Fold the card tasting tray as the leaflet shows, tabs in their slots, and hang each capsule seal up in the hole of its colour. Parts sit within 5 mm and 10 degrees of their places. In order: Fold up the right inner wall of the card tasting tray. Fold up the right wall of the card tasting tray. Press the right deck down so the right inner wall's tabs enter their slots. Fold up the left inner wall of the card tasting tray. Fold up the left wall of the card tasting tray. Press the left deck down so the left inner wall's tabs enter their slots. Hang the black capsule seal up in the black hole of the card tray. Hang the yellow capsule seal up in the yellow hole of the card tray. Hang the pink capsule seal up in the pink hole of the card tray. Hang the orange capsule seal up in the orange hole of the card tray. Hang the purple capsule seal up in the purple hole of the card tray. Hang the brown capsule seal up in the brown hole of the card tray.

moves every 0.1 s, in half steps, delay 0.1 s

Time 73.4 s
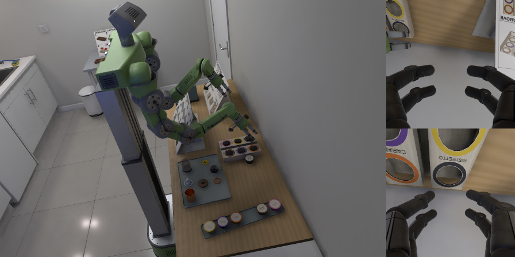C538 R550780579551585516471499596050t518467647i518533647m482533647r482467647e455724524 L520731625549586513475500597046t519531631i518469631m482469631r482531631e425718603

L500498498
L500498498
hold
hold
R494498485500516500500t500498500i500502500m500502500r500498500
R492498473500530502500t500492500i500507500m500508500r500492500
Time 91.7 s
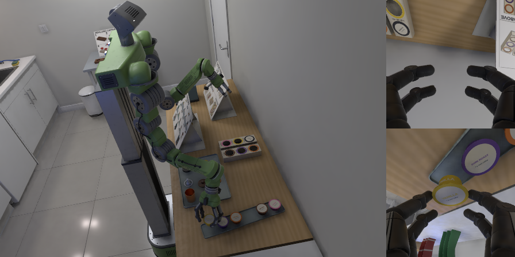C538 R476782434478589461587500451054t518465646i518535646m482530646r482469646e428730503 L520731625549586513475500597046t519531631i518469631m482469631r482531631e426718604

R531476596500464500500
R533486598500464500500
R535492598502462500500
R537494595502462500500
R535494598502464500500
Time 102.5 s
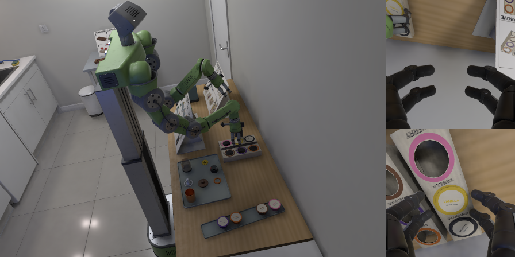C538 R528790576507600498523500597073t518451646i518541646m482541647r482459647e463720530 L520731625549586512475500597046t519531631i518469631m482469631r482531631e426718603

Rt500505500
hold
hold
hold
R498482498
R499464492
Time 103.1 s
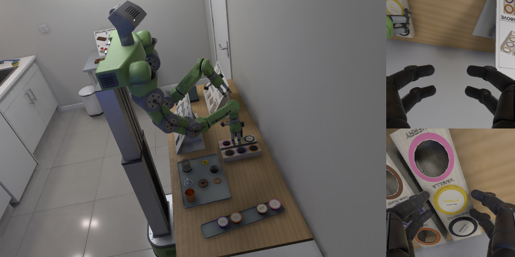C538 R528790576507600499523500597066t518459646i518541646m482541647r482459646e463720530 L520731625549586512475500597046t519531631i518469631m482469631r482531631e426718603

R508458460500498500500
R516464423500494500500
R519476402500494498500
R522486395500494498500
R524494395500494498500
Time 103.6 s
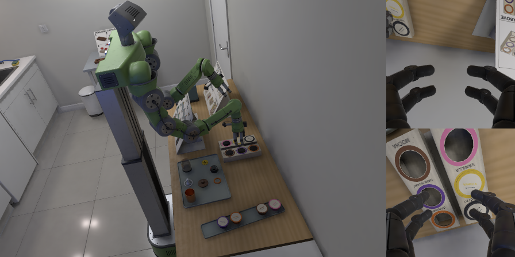C538 R531782562508600499520499598066t518459646i518541646m482541647r482459646e460722523 L520731626549586512475500597046t519531631i518469631m482469631r482531631e426718603

R524496397498494498500
R522498395498494498500e497496466 Le502502500
R522500395498494498500
R522502397498494498500
R522502397498494498500
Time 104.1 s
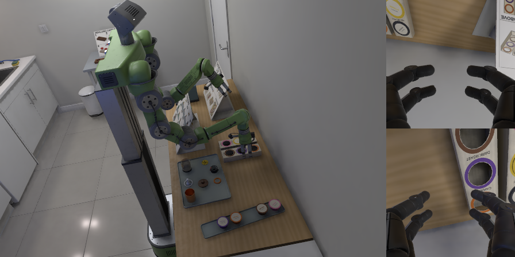C538 R538781534510600500514499599066t518459646i518541646m482541647r482459646e458722512 L520731625549586512475500597046t519531631i518469631m482469631r482531631e426718603

R522500395498494498500
R522502397500494498500
R522504397500494498500
R520504398498494498500
R520504398497494496500
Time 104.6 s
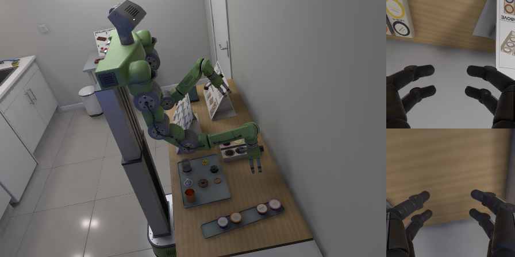C538 R545782506511599501508498600066t518459646i518541646m482541647r482459646e461722504 L520731625549586512475500597046t519531631i518469631m482469631r482531631e426718603

R522506397497494496500
R522506397498494498500
R523506399500494498500
R521508400499494496500
R521510400497494496500
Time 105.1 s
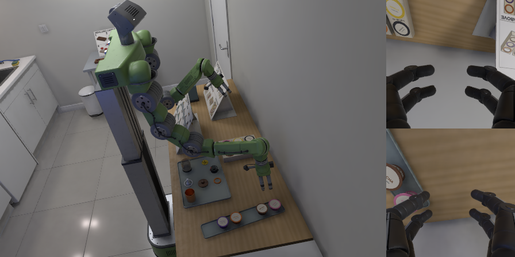C538 R551784478512599501502499600066t518459646i518541646m482541647r482459646e468719494 L520731625549586512475500597046t519531631i518469631m482469631r482531631e426718603

R521516400498496498500
R520518408498496498500
R512510446
R501502484
hold
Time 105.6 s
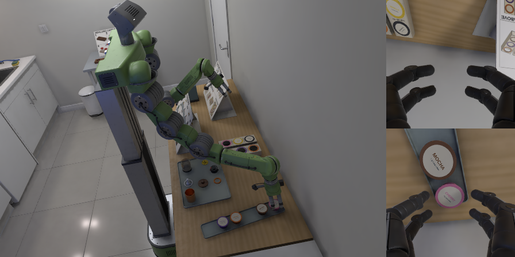C538 R557788454513599501497499600066t518459646i518541646m482541647r482459646e478712483 L520731625549586513475500597046t519531631i518469631m482469631r482531631e426718603

hold
hold
hold
R500498502
R501498504 L498500502
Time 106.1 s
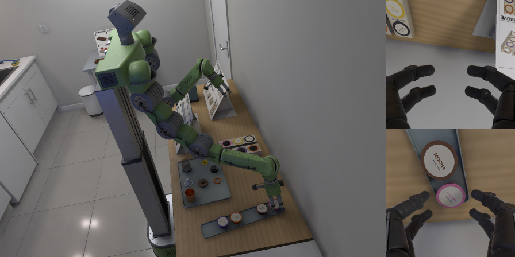C538 R557788455514599500498500600066t518459646i518541646m482541647r482459646e478712483 L520731625549586513475500597046t519531631i518469631m482469631r482531631e426718603

hold
R496498503
hold
hold
R498516500
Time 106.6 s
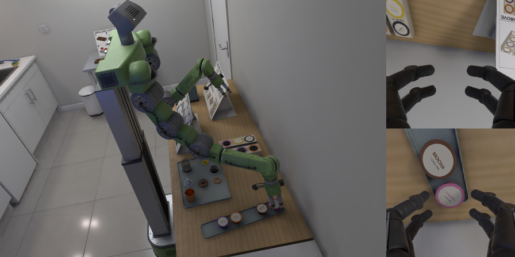C538 R557788455514599500498500600066t518459646i518541646m482541647r482459646e478712483 L520731625549586513475500597046t519531631i518469631m482469631r482531631e426718603

R496534499
R496536499
R498528500
R498514500
R496504503
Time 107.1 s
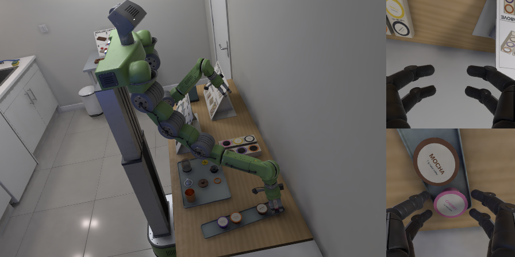C538 R557796455513599501498500600066t518459646i518541646m482541647r482459646e480711482 L520731625549586513475500597046t519531631i518469631m482469631r482531631e426718603

hold
hold
hold
hold
Rt500506500i500494500m500494499r500506500
Rt500511500i500489500m500489499r500511500
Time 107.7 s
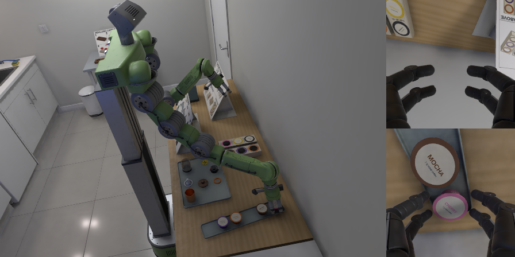C538 R557796455514599500498500600066t518459646i518541646m482541647r482459646e480711482 L520731625549586513475500597046t519531631i518469631m482469631r482531631e426718603

Rt500512500i500488500m500488500r500512500
Rt500502500i500496500m500496500r500504500
Rt500502500i500496500m500496500r500504500
Rt500503500i500497500r500503500
R498498500t500503500m500497500
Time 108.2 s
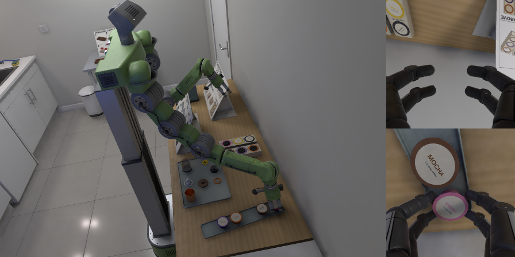C538 R557796455514599500498500600044t518470646i518530646m482530646r482470647e480711482 L520731625549586513475500597046t519531631i518469631m482469631r482531631e426718603

hold
R498494500t500502499i500496499m500496499r500504499
R498486500
R498470500t500502500
R498452500
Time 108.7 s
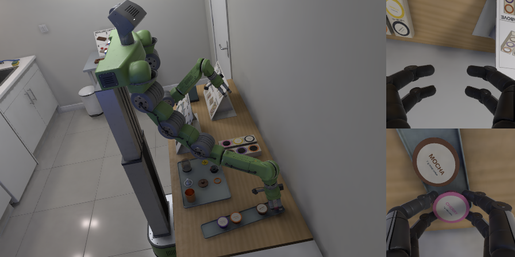C538 R557795455514599501498500600036t518473646i518525646m482525646r482475646e479712482 L520731625549586513475500597046t519531631i518469631m482469631r482531631e426718603

R496456503t500501500m500499500r500501500
R496476503
Rt500501500
Ri500500501m500500501
Rr500500501
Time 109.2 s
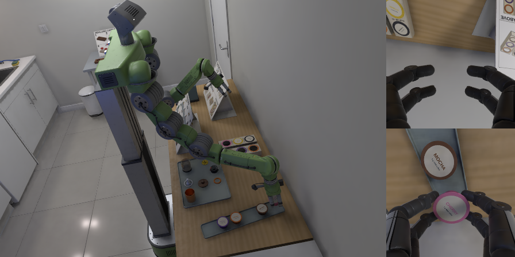C538 R557788455514599500498500600034t518474646i518525646m482525646r482476646e477712483 L520731625549586513475500597046t519531631i518469631m482469631r482531631e426718603

hold
Rm500499500
hold
hold
R483478537
R469460574500502502500
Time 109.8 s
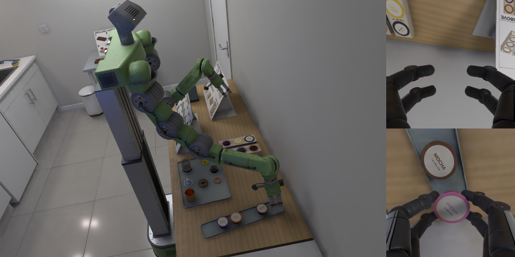C538 R557788455514599500498500600034t518474646i518525646m482526647r482475647e477712483 L520731625549586513475500597046t519531631i518469631m482469631r482531631e426718603

R460466593500504502500
R457476602500504502500
R455486604501504504500
R459490603501504504500
R459494603503504504500
